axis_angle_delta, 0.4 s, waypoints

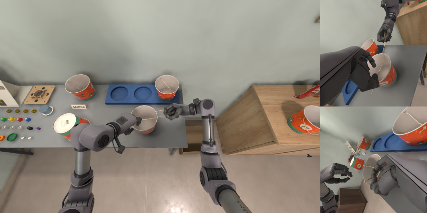R 478 -27 993, -61 78 -14, 76 52 -39, 0, tips 14 41 108, 21 49 109, 5 45 65, -12 42 57, -28 40 52. L 419 130 1009, 11 -8 -99, -82 55 -13, 9, tips 15 -30 112, 22 -66 116, 5 -43 80, -11 -39 69, -27 -38 60. Base. Head 0 62. Camera 224 0 1596, 47 0 -88, 0 -100 0

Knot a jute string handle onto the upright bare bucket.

right thumb: 0.1 0.4 -0.2; index: 0.0 -0.4 -0.2; middle: 0.0 0.0 0.0; ring: 0.0 -0.1 0.1; little: 0.0 0.0 0.0
left gripper: 9.6; thumb: 0.0 4.2 1.2; index: 0.4 -4.0 0.8; middle: 0.0 -6.1 4.6; ring: -0.4 -6.3 5.4; little: -1.2 -6.1 4.5
base: 0.0 0.0 0.0
